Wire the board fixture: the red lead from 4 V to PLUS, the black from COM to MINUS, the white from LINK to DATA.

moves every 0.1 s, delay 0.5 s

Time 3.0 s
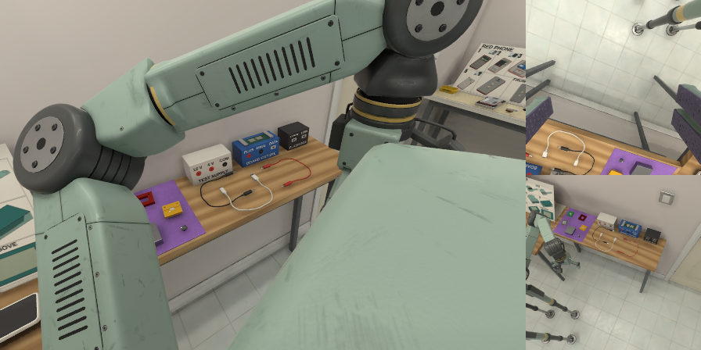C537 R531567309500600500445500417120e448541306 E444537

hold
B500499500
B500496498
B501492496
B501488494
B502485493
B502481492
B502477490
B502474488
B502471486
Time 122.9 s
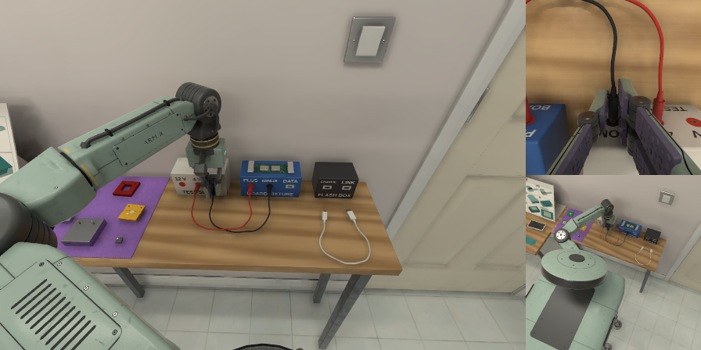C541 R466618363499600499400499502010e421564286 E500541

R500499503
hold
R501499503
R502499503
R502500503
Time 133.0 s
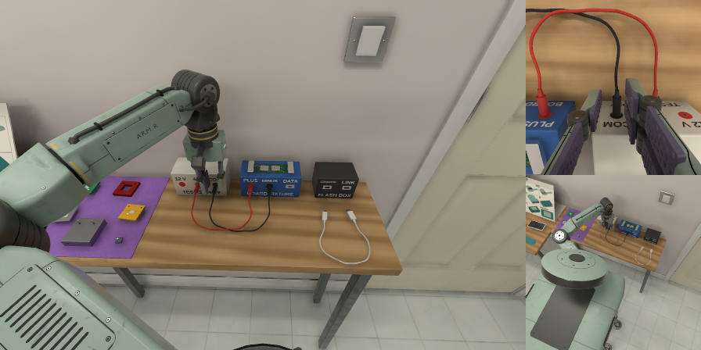C541 R468610360500600500400500503028e421562284 E500541

R541499492500498499500e515492518
R539500492500498500500
R538501493500498500500
R536502494
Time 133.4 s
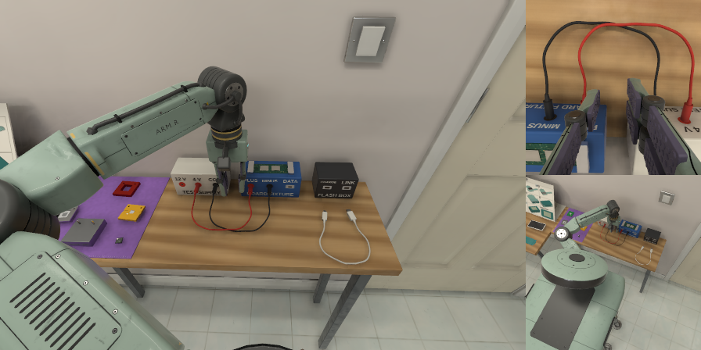C541 R483608356500600500400500500029e424558288 E500541

R534501494500499499500e517494516
R535502493500498499500
R536503492
R537504494500498500500
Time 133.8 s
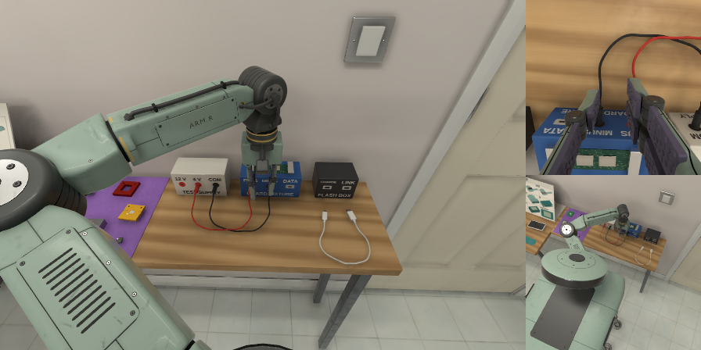C541 R501607352500600500400500498029e431555296 E500541

R537503495500498500500e525494518
R536504496e524500519
R535505497500498499500e523513523
R535507498
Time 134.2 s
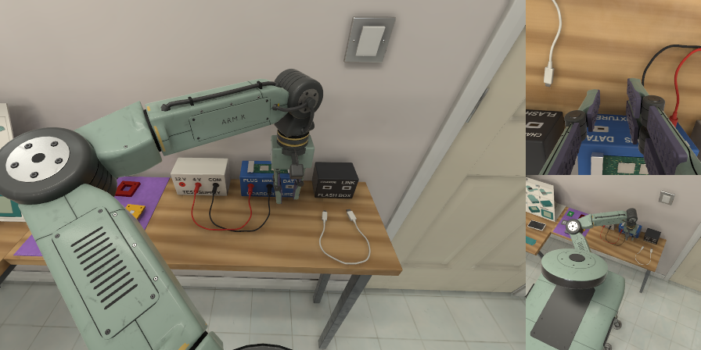C541 R516608350500600500400500496029e438553303 E500541

R534508498500499500500
R534511498500499500500
R532514500500498500500
R528516501
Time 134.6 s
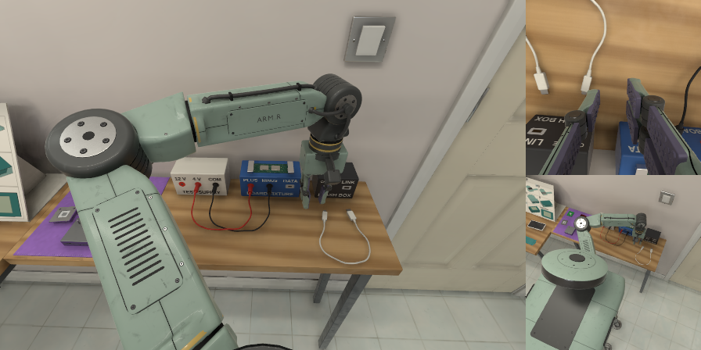C541 R532609347500600500400500493029e449552312 E500541

R524516503501499499500
R519513502
R514509502
R508504501
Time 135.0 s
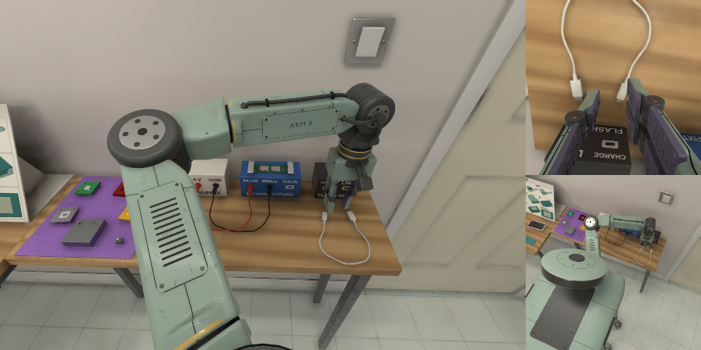C541 R547613346500600499400500491029e460556321 E500541

hold
hold
R500501500500499500500
R500503501
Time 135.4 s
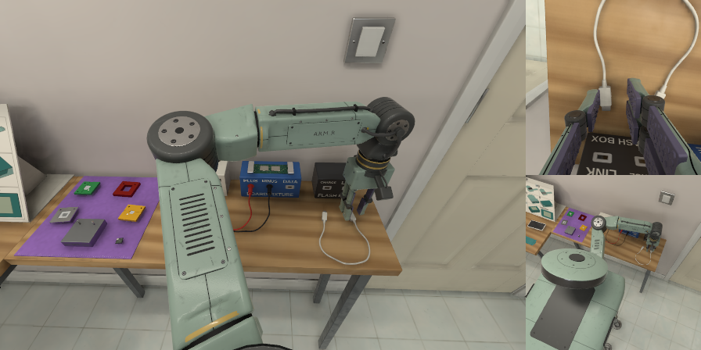C541 R557620347500600500401500489029e469559325 E500541

R500506501e500499499
R499507501500499500500
R500508501
R500509501500498500500
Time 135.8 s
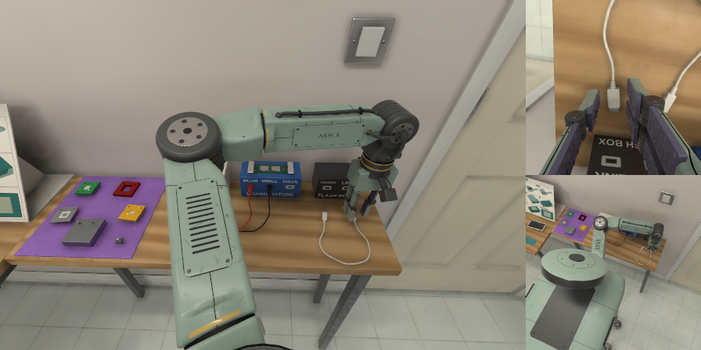C541 R559621347500600500401500489029e471560326 E500541

R501510501
R501508500500499500500
R500506500500499500500
R500504500
